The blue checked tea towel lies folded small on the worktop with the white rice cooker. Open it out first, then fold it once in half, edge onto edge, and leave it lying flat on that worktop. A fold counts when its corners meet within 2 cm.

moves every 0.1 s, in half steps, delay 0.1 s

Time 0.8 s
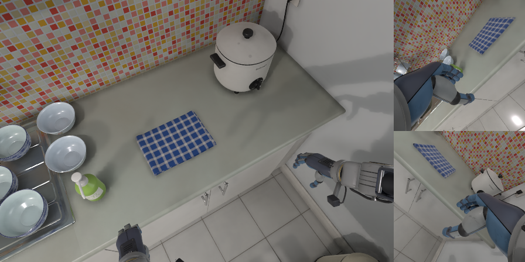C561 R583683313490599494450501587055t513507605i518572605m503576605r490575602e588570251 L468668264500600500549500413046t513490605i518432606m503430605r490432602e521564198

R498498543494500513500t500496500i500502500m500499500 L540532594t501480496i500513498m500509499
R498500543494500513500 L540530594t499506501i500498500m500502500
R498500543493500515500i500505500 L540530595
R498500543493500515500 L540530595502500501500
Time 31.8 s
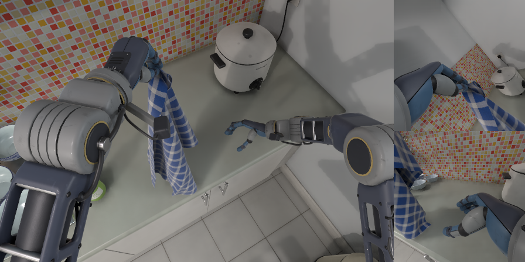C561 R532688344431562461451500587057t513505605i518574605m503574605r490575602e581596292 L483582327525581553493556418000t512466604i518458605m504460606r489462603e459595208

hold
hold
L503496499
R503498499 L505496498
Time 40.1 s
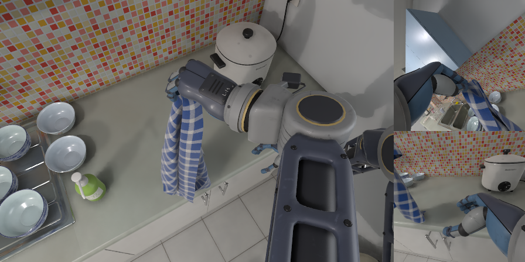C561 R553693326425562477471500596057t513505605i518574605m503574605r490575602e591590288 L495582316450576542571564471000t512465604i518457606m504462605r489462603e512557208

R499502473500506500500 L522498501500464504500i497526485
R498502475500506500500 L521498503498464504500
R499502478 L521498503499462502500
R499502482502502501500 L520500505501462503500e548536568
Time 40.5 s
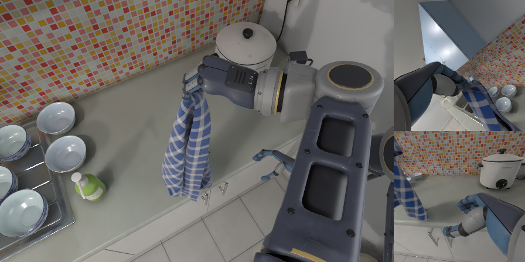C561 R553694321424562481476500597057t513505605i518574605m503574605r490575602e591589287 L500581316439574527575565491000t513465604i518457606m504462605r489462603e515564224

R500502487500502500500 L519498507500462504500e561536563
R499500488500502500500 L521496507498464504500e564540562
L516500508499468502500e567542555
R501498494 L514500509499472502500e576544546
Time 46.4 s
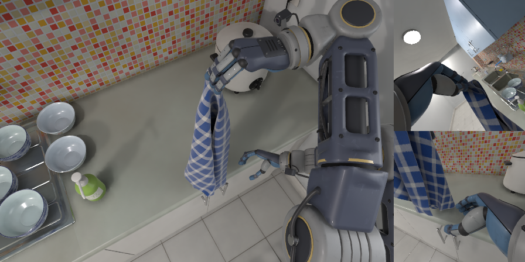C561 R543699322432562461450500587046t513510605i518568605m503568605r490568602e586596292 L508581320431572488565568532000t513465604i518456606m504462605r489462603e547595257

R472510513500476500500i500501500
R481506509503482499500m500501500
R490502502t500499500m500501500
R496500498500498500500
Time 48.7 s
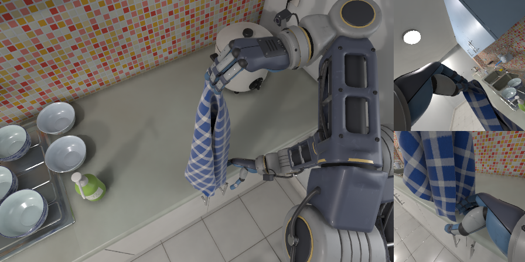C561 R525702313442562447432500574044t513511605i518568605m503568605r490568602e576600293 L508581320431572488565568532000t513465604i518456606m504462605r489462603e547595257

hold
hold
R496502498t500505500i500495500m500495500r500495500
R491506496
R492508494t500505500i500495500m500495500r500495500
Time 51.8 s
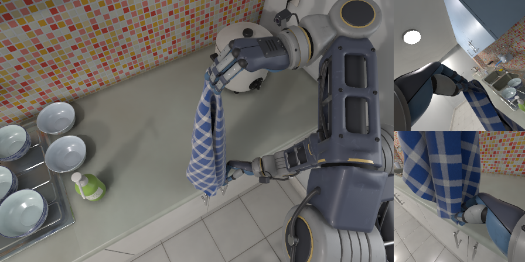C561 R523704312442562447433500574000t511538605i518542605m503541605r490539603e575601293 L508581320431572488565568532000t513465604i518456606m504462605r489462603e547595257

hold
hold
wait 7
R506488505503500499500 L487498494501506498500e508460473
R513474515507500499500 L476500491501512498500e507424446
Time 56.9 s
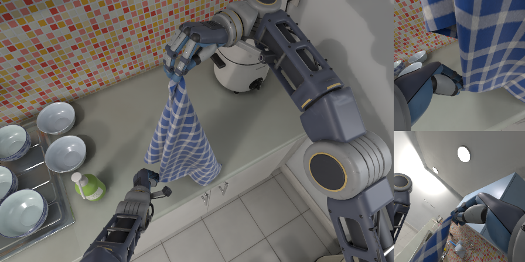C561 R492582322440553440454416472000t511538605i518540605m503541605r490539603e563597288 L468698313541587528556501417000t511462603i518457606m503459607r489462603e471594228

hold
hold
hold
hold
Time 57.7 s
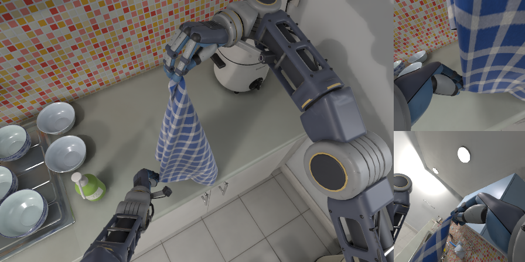C561 R492582322440553440454416472000t511538605i518540605m503541605r490539603e563597288 L468698313541587528556501417000t511462603i518457606m503459607r489462603e471594228

hold
hold
hold
hold
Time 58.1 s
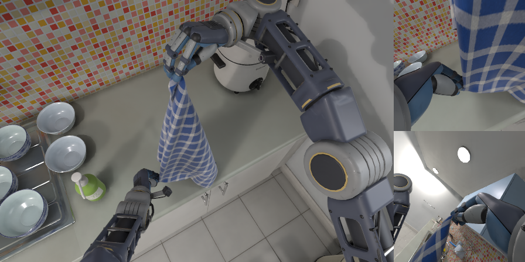C561 R492582322440553440454416472000t511538605i518540605m503541605r490539603e563597288 L468698313541587528556501417000t511462603i518457606m503459607r489462603e471594228

hold
hold
hold
hold
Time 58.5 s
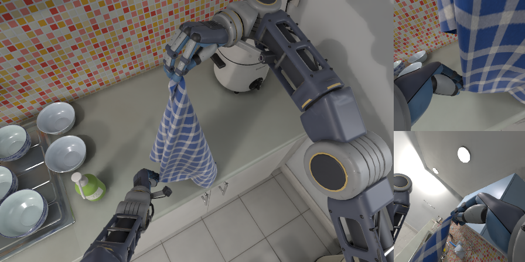C561 R492582322440553440454416472000t511538605i518540605m503541605r490539603e563597288 L468698313541587528556501417000t511462603i518457606m503459607r489462603e471594228

hold
hold
hold
hold
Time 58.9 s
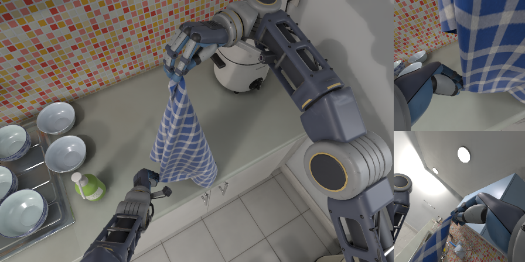C561 R492582322440553440454416472000t511538605i518540605m503541605r490539603e563597288 L468698313541587528556501417000t511462603i518457606m503459607r489462603e471594228

hold
hold
hold
hold
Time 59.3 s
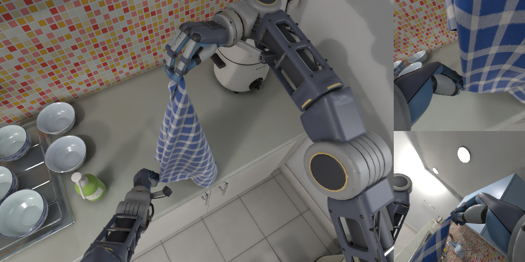C561 R492582322440553440454416472000t511538605i518540605m503541605r490539603e563597288 L468698313541587528556501417000t511462603i518457606m503459607r489462603e471594228

hold
hold
hold
L502498496t507469480i497522488m502512492r500498500
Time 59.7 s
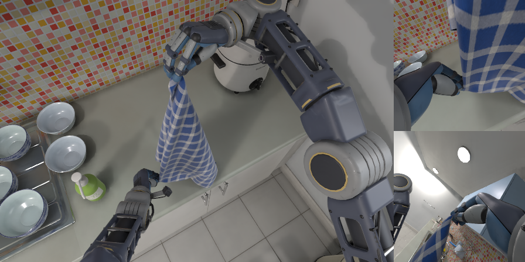C561 R492582322440553440454416472000t511538605i518540605m503541605r490539603e563597288 L468698313541587528556501417000t511462603i518457606m503459607r489462603e471594228

L505492498t504489493i499505497m501497498r499490501
Lt502515501i499484501m500481500r499475502
Lt502525502i499479499m501477499r500476500
Lt501530502i498480498m501478499
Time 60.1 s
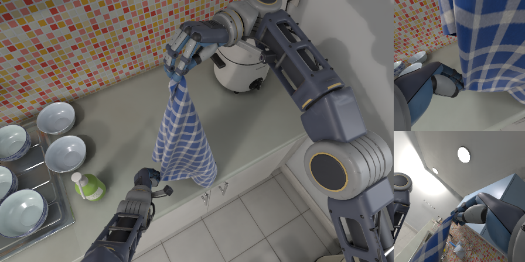C561 R492581322440552440454416472000t511538605i518540605m503541605r490539603e563597288 L469696313541587528556501417000t512462602i519452607m503454606r488453604e472593228

Lt499524500i499488498m501488498r501492498
Lt499508500i500496500m500496499
Lt499500500
Lm500501500
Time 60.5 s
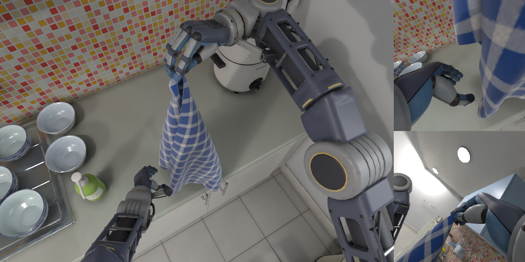C561 R493581322440553440454416472000t511538605i518540605m503541605r490539603e563597288 L469697313541587528556501417045t513490604i517433605m504433605r489435602e472594228

L499496497501502498500t500497500i500501500
L490496489502510496500m500501500
L480498482501518494500
L482502481501520494500
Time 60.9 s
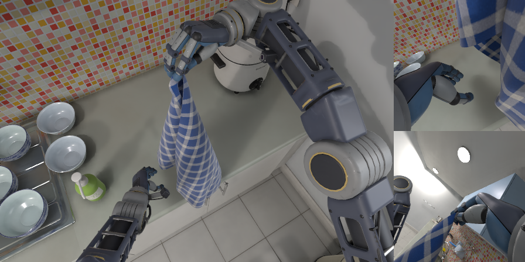C561 R493581322440553440454416472000t511538605i518540605m503541605r490539603e563597288 L468697312544586526551500414040t512487604i518434605m504434605r489434602e467596225

L474490486503512497500e393640378
R502498496 L468482488505508498500e430626404
L473486487505510498500
L484492488504512495500
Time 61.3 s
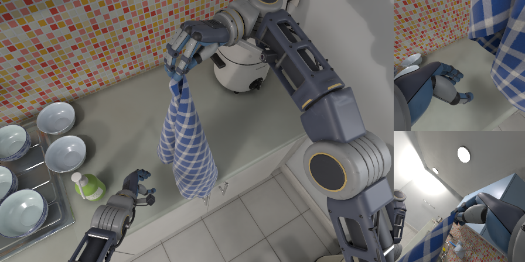C561 R493581322440553440454416472000t511538605i518540605m503541605r490539603e563598288 L462695309549584523543500410040t512487604i518435605m504435605r489434602e446621201

L484494486503514495500
L477492483503516495500e487588470
L475492482503518495500e494578475
L484496486502512496500
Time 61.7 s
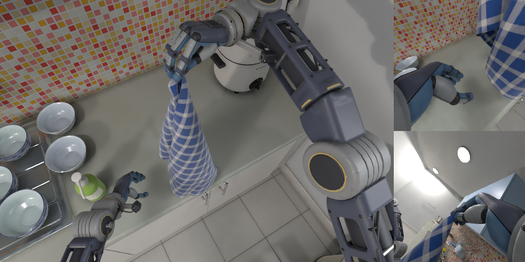C561 R492581322440553440454416472000t511538605i518540605m503541605r490539603e563598288 L457694306554582519533501406040t512487604i518435605m504435605r489434602e442639192

hold
L503496499
hold
hold
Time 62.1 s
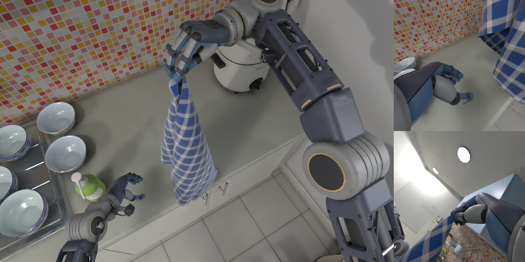C561 R493581322440553440454416472000t511538605i518540605m503541605r490539603e563598288 L456694305556581518529501404040t512487604i518435605m504435605r489434602e442644191

hold
hold
hold
hold
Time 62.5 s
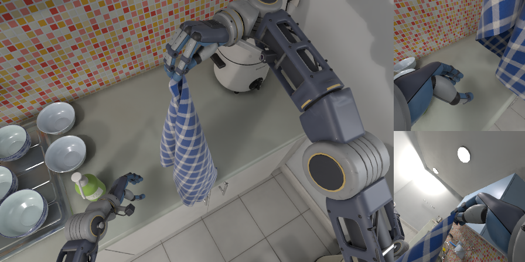C561 R493581322440553440454416472000t511538605i518540605m503541605r490539603e563598288 L456694305556581518529501404040t512487604i518435605m504435605r489434602e442644191

hold
hold
hold
hold
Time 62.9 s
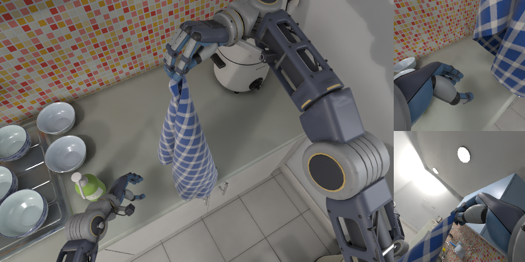C561 R493581322440553440454416472000t511538605i518540605m503541605r490539603e563598288 L456694305556581518529501404040t512487604i518435605m504435605r489434602e442644191

hold
hold
hold
hold
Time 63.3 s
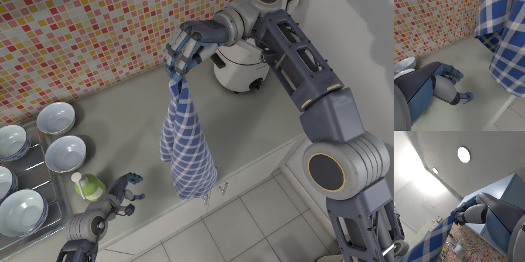C561 R493581322440553440454416472000t511538605i518540605m503541605r490539603e563598288 L456694305556581518529501404040t512487604i518435605m504435605r489434602e442644191

hold
hold
hold
hold
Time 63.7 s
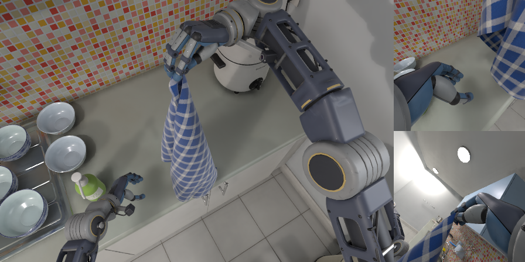C561 R493581322440553440454416472000t511538605i518540605m503541605r490539603e563598288 L456694305556581518529501404040t512487604i518435605m504435605r489434602e442644191

hold
hold
hold
hold
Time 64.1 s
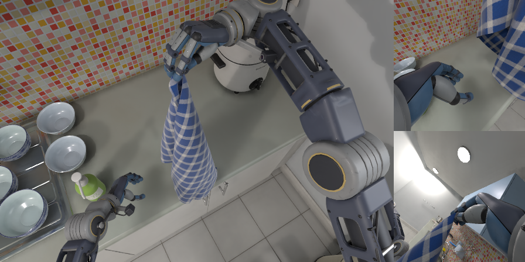C561 R493581322440553440454416472000t511538605i518540605m503541605r490539603e563598288 L456694305556581518529501404040t512487604i518435605m504435605r489434602e442644191

hold
hold
hold
hold
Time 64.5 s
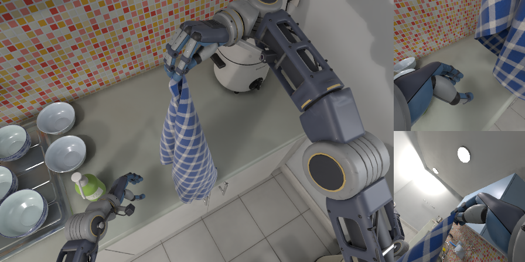C561 R493581322440553440454416472000t511538605i518540605m503541605r490539603e563598288 L456694305556581518529501404040t512487604i518435605m504435605r489434602e442644191

hold
hold
hold
hold
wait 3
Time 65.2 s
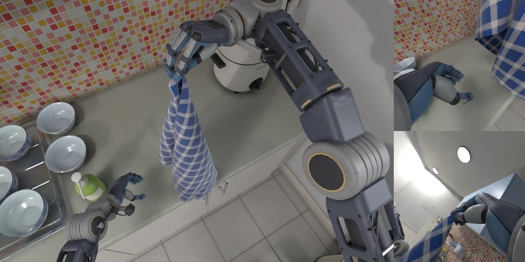C561 R493581322440553440454416472000t511538605i518540605m503541605r490539603e563598288 L456694305556581518529501404040t512487604i518435605m504435605r489434602e442644191

hold
hold
hold
hold
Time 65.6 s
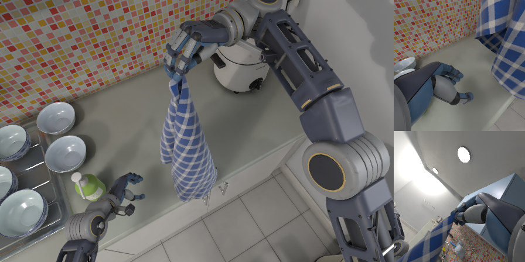C561 R493581322440553440454416472000t511538605i518540605m503541605r490539603e563598288 L456694305556581518529501404040t512487604i518435605m504435605r489434602e442644191

hold
hold
hold
hold
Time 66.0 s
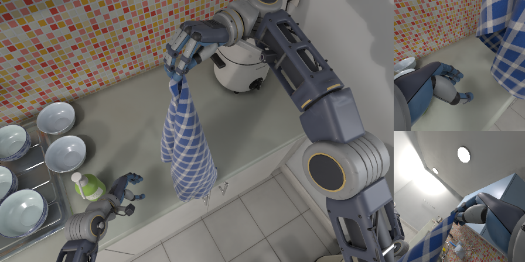C561 R493581322440553440454416472000t511538605i518540605m503541605r490539603e563598288 L456694305556581518529501404040t512487604i518435605m504435605r489434602e442644191

hold
hold
Le500494504
Le499478506
Le502460510
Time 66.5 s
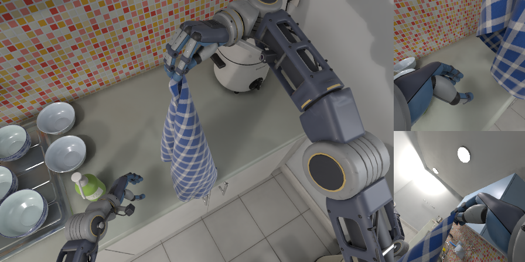C561 R493581322440553440454416472000t511538605i518540605m503541605r490539603e563598288 L456694305556581518529501404040t512487604i518435605m504435605r489434602e442643191

Le503456512
Le503468512
hold
hold
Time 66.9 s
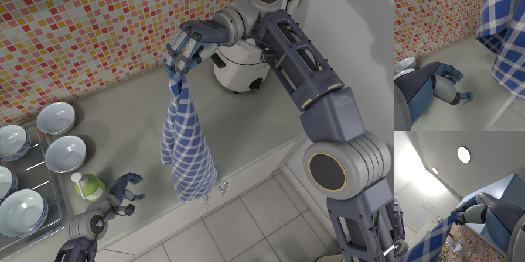C561 R493581322440553440454416472000t511538605i518540605m503541605r490539603e563598288 L456694305556581518529501404040t512487604i518435605m504435605r489434602e442635193

hold
hold
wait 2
R508506488503492503500
R513516477507482508500
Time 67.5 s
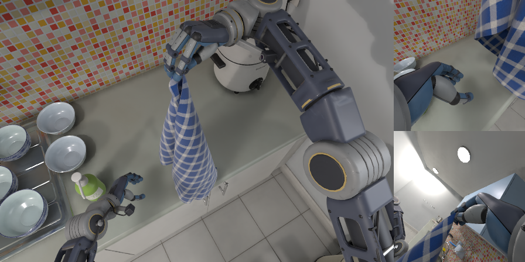C561 R493581322440553440454416472000t511538605i518540605m503541605r490539603e563598288 L456694305556581518529501404040t512487604i518435605m504435605r489434602e442635193

R521522470508476512500
R527522466509472515500
R531520466509472513500
R533518467510474511500e524500509
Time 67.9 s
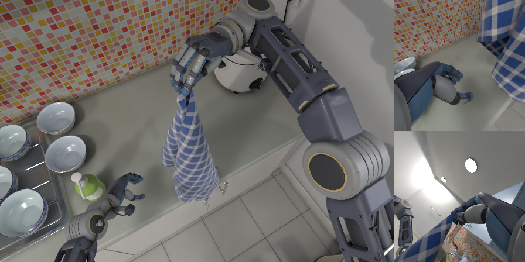C561 R497586316446551433467414461000t511538605i518540605m503541605r490539603e563598288 L456694305556581518529501404040t512487604i518435605m504435605r489434602e442635193

R537512467509474513500e543506516
R546508466509474513500e550512521
R548506467509474513500e549518518
R549504465509474513500e545522521
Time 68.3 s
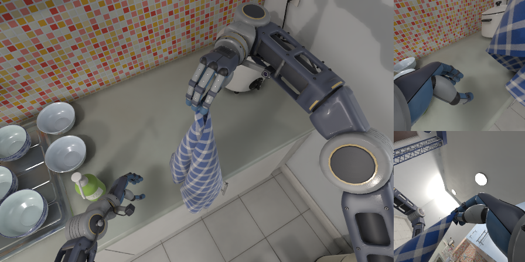C561 R503589310454551428481415451000t511538605i518540605m503541606r490539603e571599291 L456694305556581518529501404040t512487604i518435605m504435605r489434602e442635193

R546502466509476513500e541526521
R539500472508480510500e531526519
R529498480506486507500e518520513
R513498491503492503500e503512503
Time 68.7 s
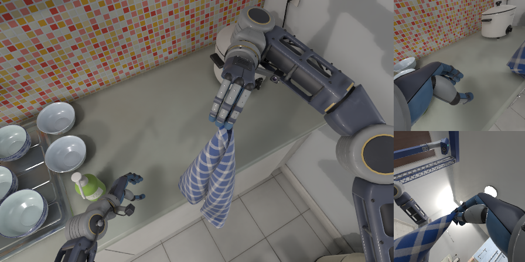C561 R513590304462553424498417444000t511538605i518540605m503541606r490539603e581603295 L456694305556581518529501404040t512487604i518435605m504435605r489434602e442635193

R504498495
hold
hold
hold
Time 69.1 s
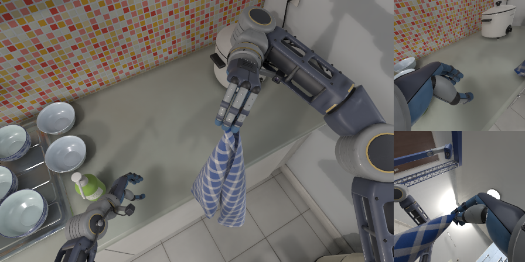C561 R516591302465553423503418442000t511538605i518540605m503541606r490539603e581604296 L456694305556581518529501404040t512487604i518435605m504435605r489434602e442635193

hold
R502498496
hold
hold
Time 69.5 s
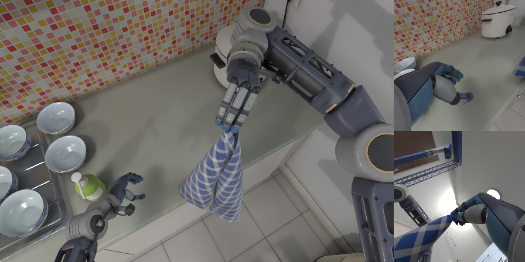C561 R516591302465553423503418442000t511538605i518540605m503541606r490539603e581604296 L456694305556581518529501404040t512487604i518435605m504435605r489434602e442635193

hold
hold
hold
hold
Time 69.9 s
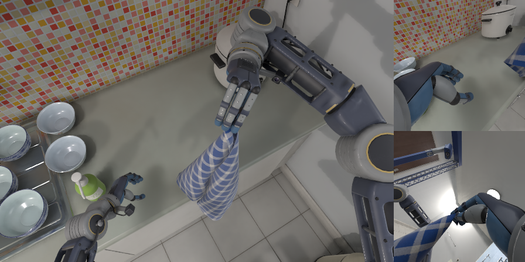C561 R516591302465553423503418442000t511538605i518540605m503541606r490539603e581604296 L456694305556581518529501404040t512487604i518435605m504435605r489434602e442635193

hold
hold
hold
hold
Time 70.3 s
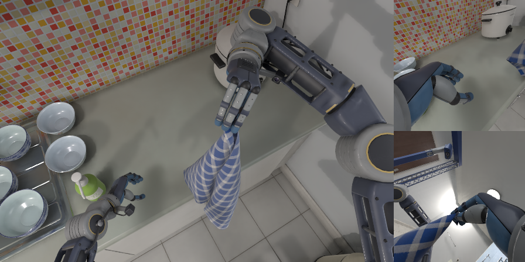C561 R516591302465553423503418442000t511538605i518540605m503541606r490539603e581604296 L456694305556581518529501404040t512487604i518435605m504435605r489434602e442635193

hold
hold
hold
hold
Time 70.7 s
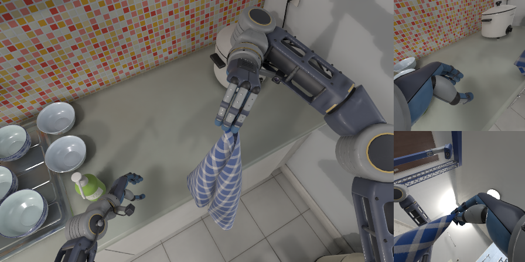C561 R516591302465553423503418442000t511538605i518540605m503541606r490539603e581604296 L456694305556581518529501404040t512487604i518435605m504435605r489434602e442635193

hold
hold
hold
hold
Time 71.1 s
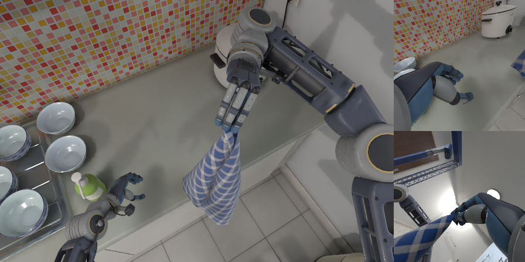C561 R516591302465553423503418442000t511538605i518540605m503541606r490539603e581604296 L456694305556581518529501404040t512487604i518435605m504435605r489434602e442635193

hold
hold
hold
hold
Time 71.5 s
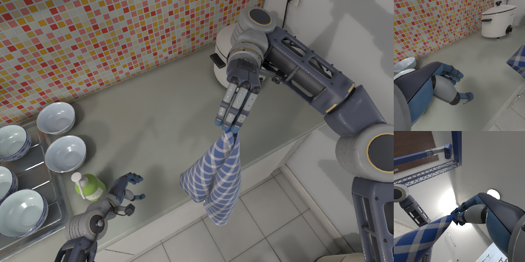C561 R516591302465553423503418442000t511538605i518540605m503541606r490539603e581604296 L456694305556581518529501404040t512487604i518435605m504435605r489434602e442635193

hold
hold
hold
hold
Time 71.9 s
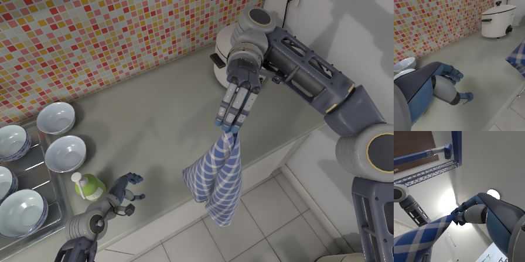C561 R516591302465553423503418442000t511538605i518540605m503541606r490539603e581604296 L456694305556581518529501404040t512487604i518435605m504435605r489434602e442635193

hold
hold
hold
hold
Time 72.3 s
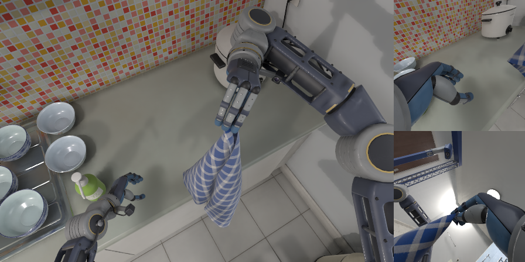C561 R516591302465553423503418442000t511538605i518540605m503541606r490539603e581604296 L456694305556581518529501404040t512487604i518435605m504435605r489434602e442635193

hold
hold
hold
hold
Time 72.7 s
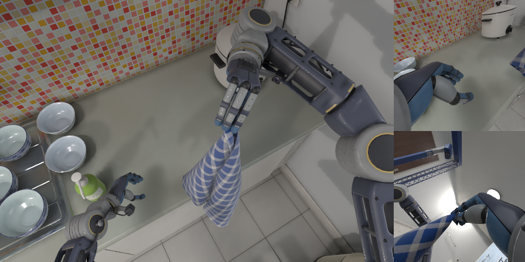C561 R516591302465553423503418442000t511538605i518540605m503541606r490539603e581604296 L456694305556581518529501404040t512487604i518435605m504435605r489434602e442635193

hold
hold
hold
hold
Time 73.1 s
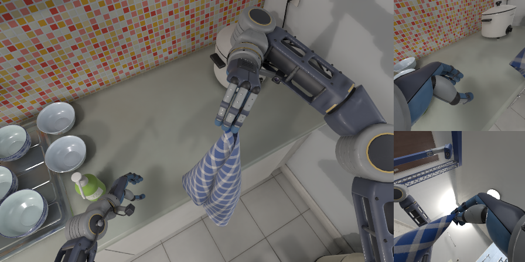C561 R516591302465553423503418442000t511538605i518540605m503541606r490539603e581604296 L456694305556581518529501404040t512487604i518435605m504435605r489434602e442635193

hold
hold
hold
hold
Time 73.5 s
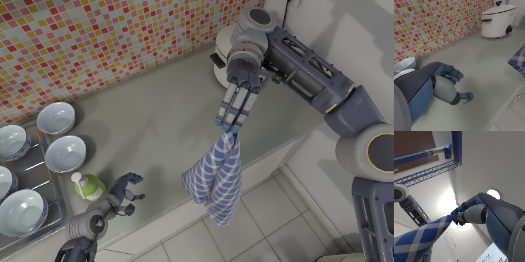C561 R516591302465553423503418442000t511538605i518540605m503541606r490539603e581604296 L456694305556581518529501404040t512487604i518435605m504435605r489434602e442635193

hold
hold
hold
hold
hold
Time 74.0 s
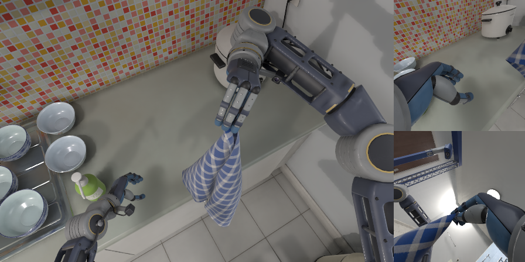C561 R516591302465553423503418442000t511538605i518540605m503541606r490539603e581604296 L456694305556581518529501404040t512487604i518435605m504435605r489434602e442635193

hold
hold
hold
hold
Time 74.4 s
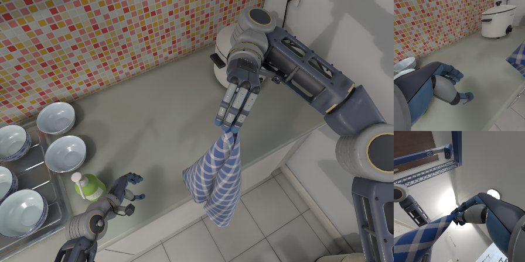C561 R516591302465553423503418442000t511538605i518540605m503541606r490539603e581604296 L456694305556581518529501404040t512487604i518435605m504435605r489434602e442635193

hold
hold
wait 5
Lt500501500i500499500m500498500r500498500
L503500497502496505500t500506500i500493500m500493500r500493500
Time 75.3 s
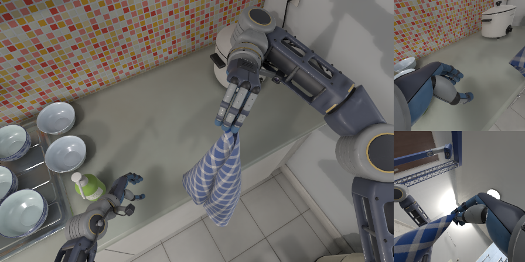C561 R516591302465553423503418442000t511538605i518540605m503541606r490539603e581604296 L456694305556581518529501404040t512487604i518435605m504435605r489434602e442635193

L507502494506492511500
L510504492508490517500i500495500
L515508491510488520500
L519510491510486520500
